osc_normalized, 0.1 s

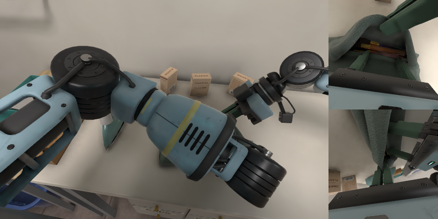R 496 -100 921, -16 65 -75, -98 0 21, 5. L 447 -109 858, 64 3 -76, 5 -100 0, 78. Base. Head 9 49. Camera 201 12 1280, 65 10 -75, 15 -99 0

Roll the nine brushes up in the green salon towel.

[0.009, -0.001, -0.002, -0.004, 0.014, 0.000, 0.94, 0.013, 0.000, 0.000, 0.000, 0.000, 0.000, -0.42, 0.000, 0.000, 0.000, 0.000, 0.000]
